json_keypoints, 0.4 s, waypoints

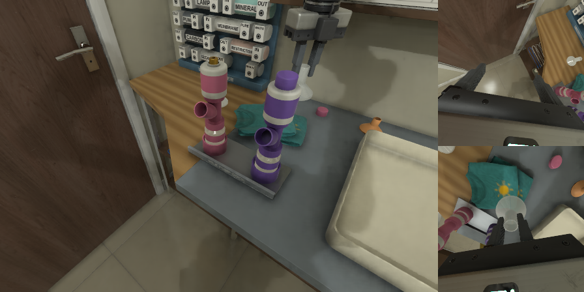R 520 -330 197, 0 0 -100, -7 -100 0, 26. L 517 280 356, 57 2 -82, 2 -100 -1, 100. Base. Head -15 43. Camera 120 -21 393, 71 -19 -68, -26 -97 0
{"right": {"points": [519.8, -329.7, 316.8, 521.6, -307.2, 196.8, 518.4, -352.9, 196.9]}, "left": {"points": [448.1, 278.3, 454.4, 517.9, 220.2, 355.7, 515.6, 340.2, 356.4]}, "base": [0.0, 0.0, 0.000], "head": [-0.260, 0.752]}

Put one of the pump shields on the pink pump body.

{"right": {"points": [509.2, -318.6, 363.5, 510.3, -256.0, 259.6, 508.4, -289.0, 245.8]}, "left": {"points": [422.2, 255.4, 452.7, 469.0, 155.7, 376.1, 503.8, 266.8, 346.8]}, "base": [0.1, 0.0, 0.000]}
